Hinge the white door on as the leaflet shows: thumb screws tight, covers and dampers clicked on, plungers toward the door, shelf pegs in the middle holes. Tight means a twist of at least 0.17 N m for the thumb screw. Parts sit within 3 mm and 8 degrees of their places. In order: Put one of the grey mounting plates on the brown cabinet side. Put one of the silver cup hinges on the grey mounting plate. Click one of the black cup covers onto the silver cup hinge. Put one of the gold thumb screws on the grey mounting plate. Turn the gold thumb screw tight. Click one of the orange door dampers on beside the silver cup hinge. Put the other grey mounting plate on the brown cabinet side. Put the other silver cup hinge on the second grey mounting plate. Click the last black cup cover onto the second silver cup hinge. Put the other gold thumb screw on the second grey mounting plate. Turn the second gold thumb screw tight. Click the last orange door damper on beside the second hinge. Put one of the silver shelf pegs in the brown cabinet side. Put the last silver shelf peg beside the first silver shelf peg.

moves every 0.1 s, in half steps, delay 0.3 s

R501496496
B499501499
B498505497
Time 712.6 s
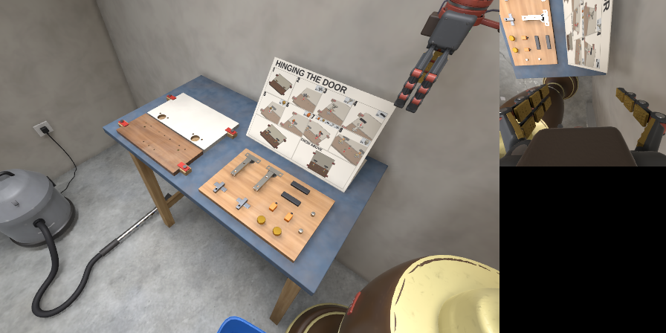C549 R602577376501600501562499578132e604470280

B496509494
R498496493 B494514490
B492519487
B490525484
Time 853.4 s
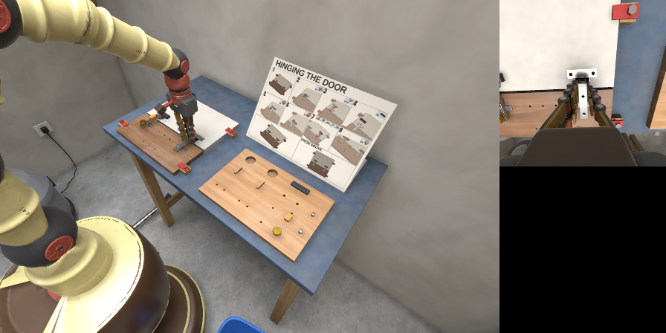C549 R450651416501600499578499438017e410527340

hold
R501498498
hold
hold
hold
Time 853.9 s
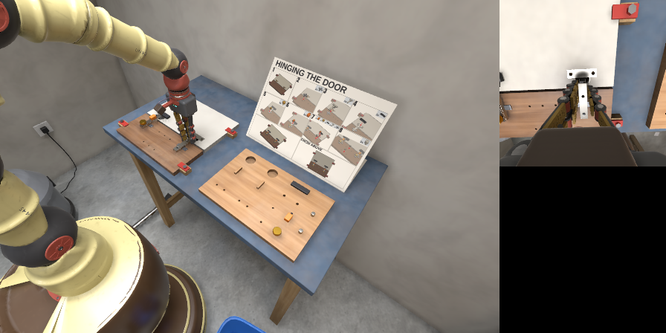C549 R450651416502600499578498438020e409527339

R501486496
R501472496500500500540
R511458493502500501540
R524452484500500500540
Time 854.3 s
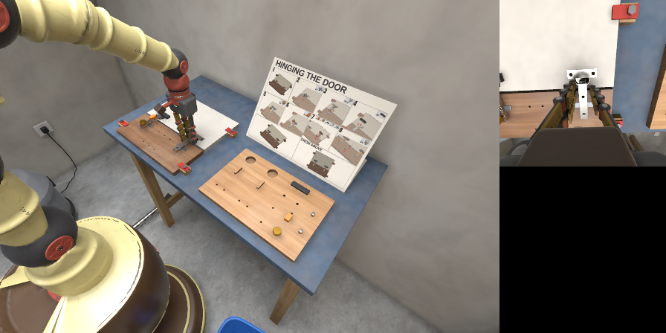C549 R450651416502600499578498438029e409527339

R547460471500500500540
R570472459500500500540
R587486450499500502540
R597490445500500500539
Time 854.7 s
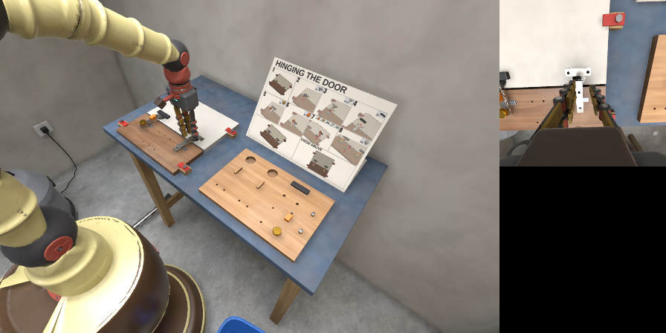C549 R453643414502600500578498438031e408525336

R598496443
R598498443
R599498445
R602496444
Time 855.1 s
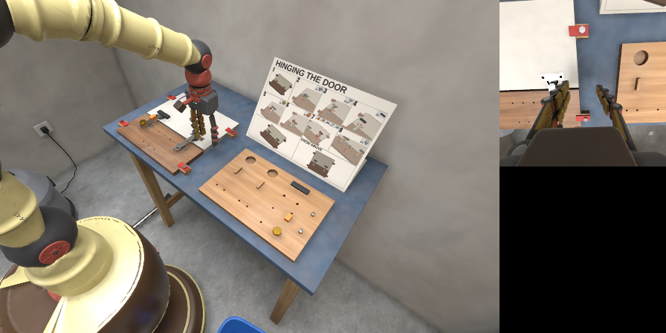C549 R471641404501600500578499438063e413524333

R602496444
R602496442
R602496442
R600496441
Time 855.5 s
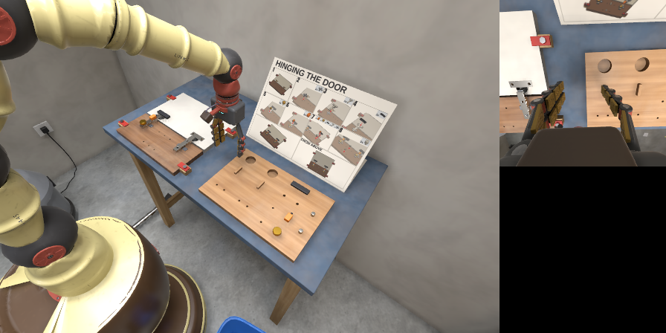C549 R491641394501600500578500438080e420526332

R600496443
R600498443
R600498443
R597500445
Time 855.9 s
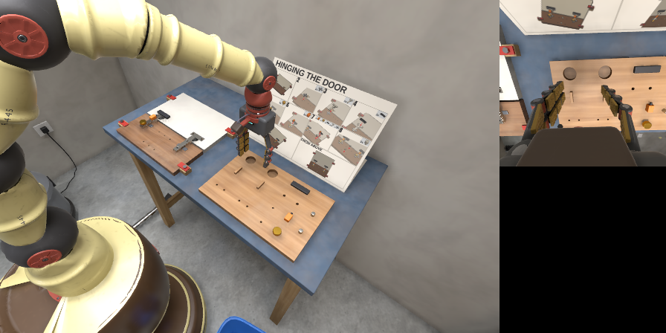C549 R511640382501600500578500438080e430529332

R591500449
R583502455
R566508462
R551514472
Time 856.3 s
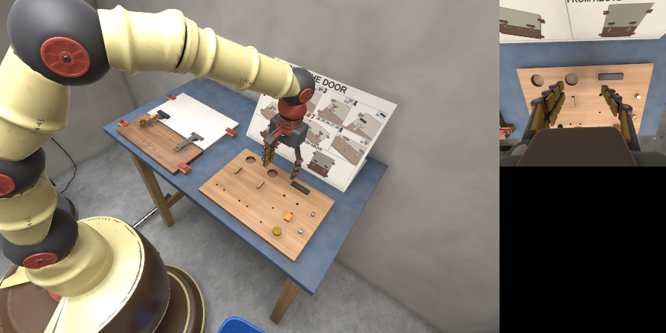C549 R532641371501600500578500438080e442533331

R531518482
R515518492
R503512497
hold
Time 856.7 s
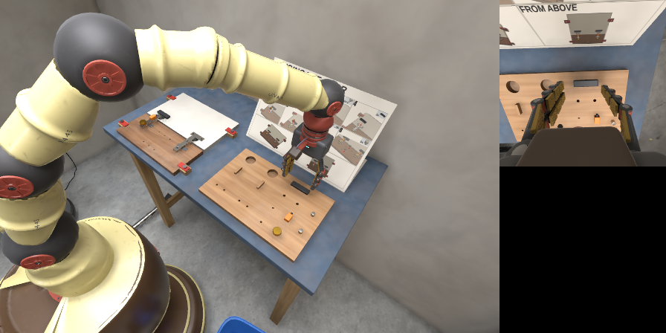C549 R545643364501600500578499438080e453539330

hold
hold
hold
hold
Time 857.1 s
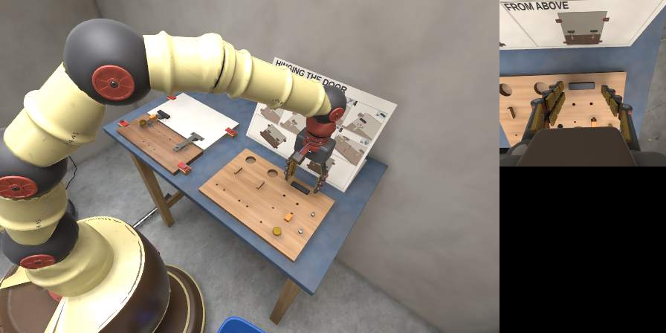C549 R547646363502600500578499438080e455540330

hold
R495496503
R493496502
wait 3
R497506501
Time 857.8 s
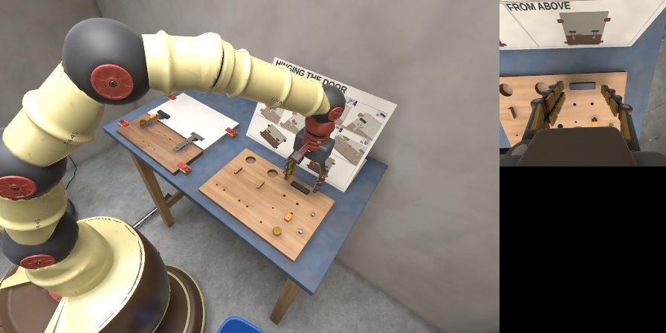C549 R546646364502600500578498438080e454540330

R497514501
R497520501
R498520499
R496518499
R496512499
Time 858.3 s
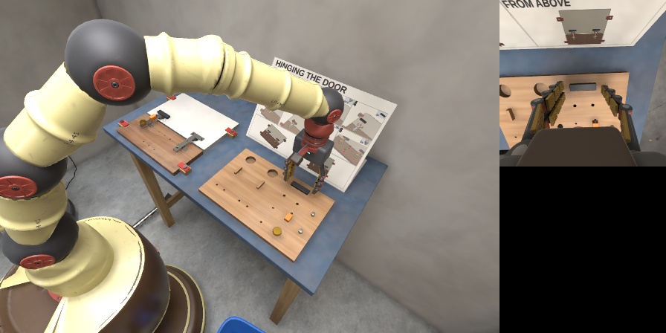C549 R546648364502600500578499438080e455541330

R496504499
hold
hold
R498496499500500500460
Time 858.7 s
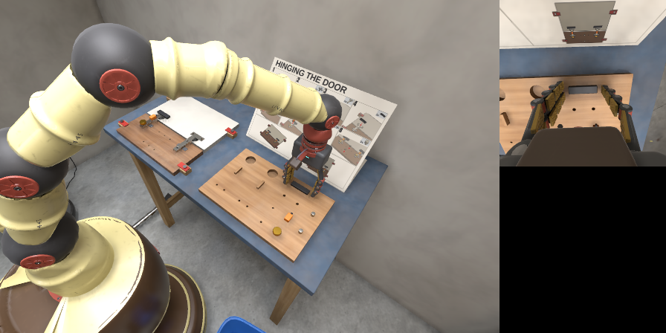C549 R546652364502600500578499438080e456542331

R498496499500500500460
R498496499500500500460
hold
R497496501500500500460
R497496501500500500460
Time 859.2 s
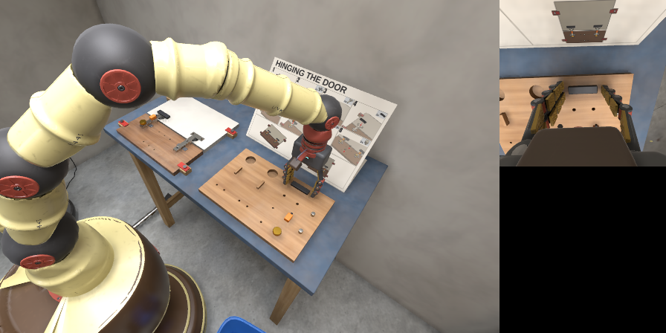C549 R546652364501600500578499438078e456542331

R497496501500500500490
R496496499500500500490
R496496499500500500490
hold
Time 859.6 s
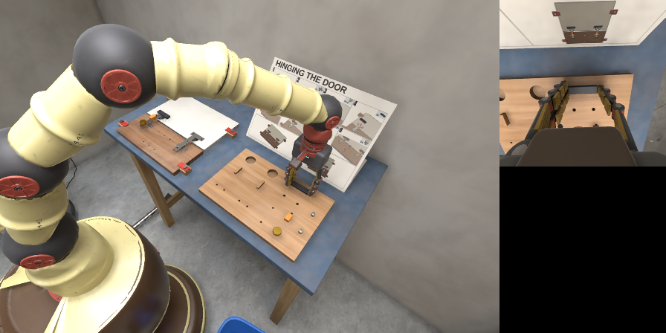C549 R546652364501600500578499438063e456542331

hold
R498494499
R498488499
R498482499
R498478499
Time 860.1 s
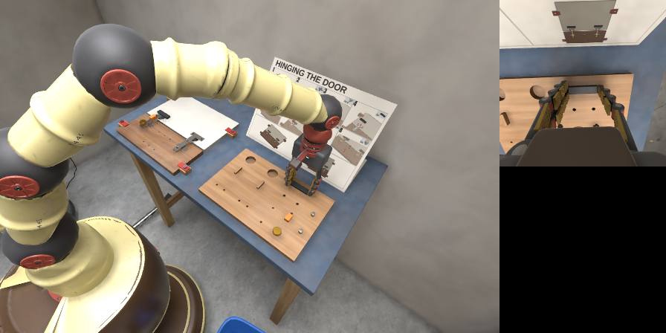C549 R546652364501600500578499438063e456542331

R498476499
R497476501
R496478501
R496484501
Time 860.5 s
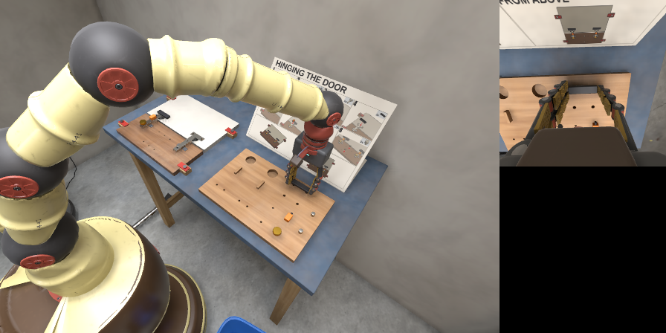C549 R546649364501600500578499438063e456541331

hold
R498494499
hold
hold
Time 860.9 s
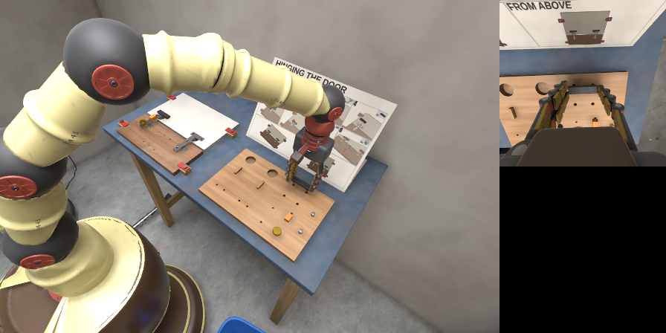C549 R546646364501600500578499438063e455540330

R492486504
R482476509
R467470519
R451476531
R432484544
R416492553
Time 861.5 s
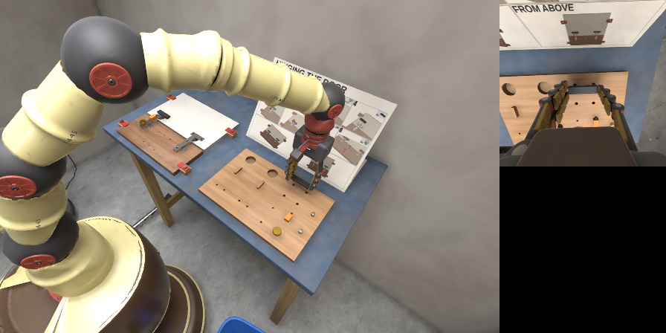C549 R545644365501600500578499438063e453539330

R404496558
R399496561
R398494564
R398496564
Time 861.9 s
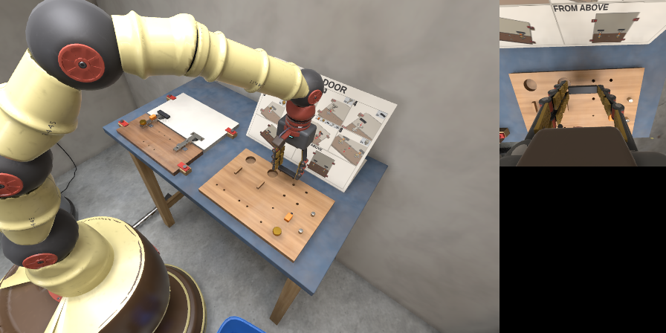C549 R532641373502600499578498438063e444534332

R398496564
R398496564
R398496564
R398498564
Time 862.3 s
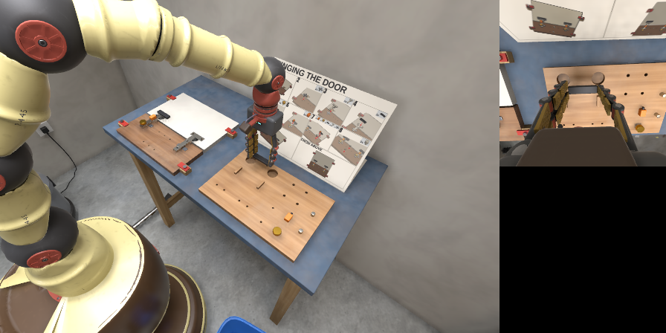C549 R512641386502600499578498438063e433530334

R401498563
R402498564
R401498563
R401498563
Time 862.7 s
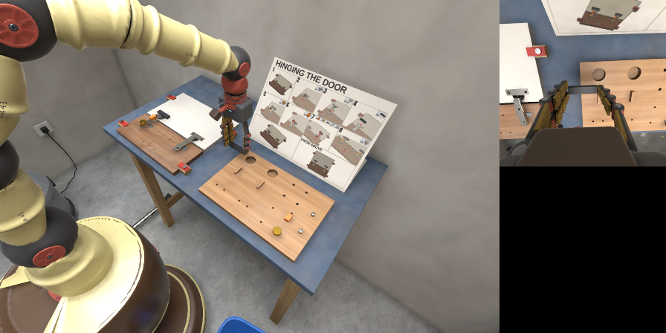C549 R492641399502600499578498438063e423527336

R406500559
R416504555
R432512544
R450520532
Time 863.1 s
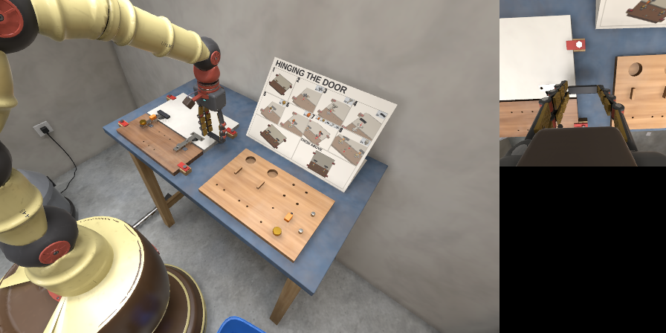C549 R472641412502600499578498438063e416526338

R471524518
R487522508
R496512501
hold
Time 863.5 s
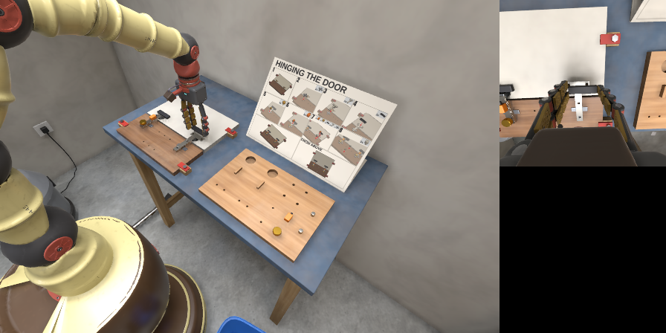C549 R457644422502600499578498438063e412527342

hold
hold
hold
R501498496
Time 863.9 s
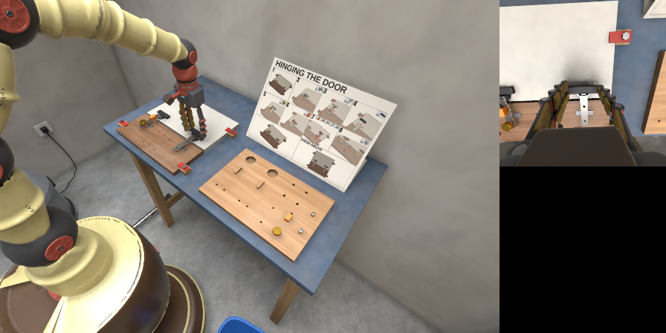C549 R455647423501600499578499438063e412528344

R504498495
hold
hold
hold
hold
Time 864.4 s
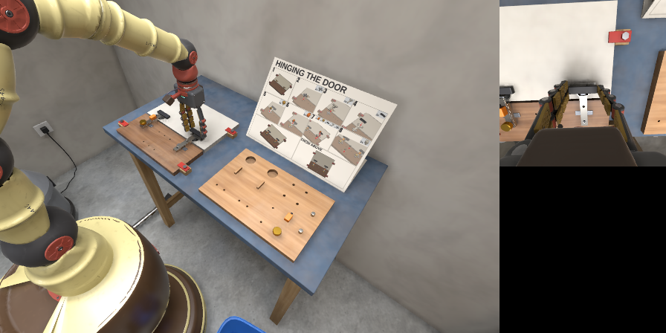C549 R456647423501600500578499438063e412528344

R499498497500498500500
hold
R499500497
R499502497
R499504497
R501504498
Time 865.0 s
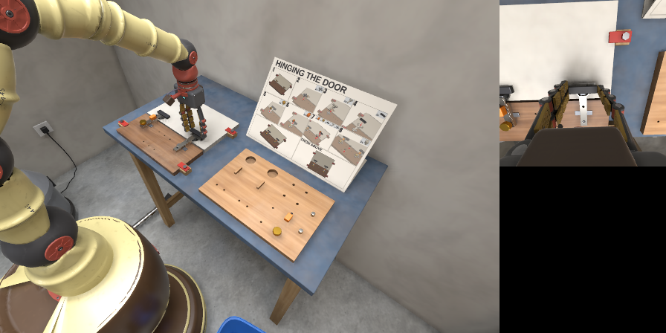C549 R456648423501600499579499438063e413528344

R501504498
R501506498
R501508498
R501510498
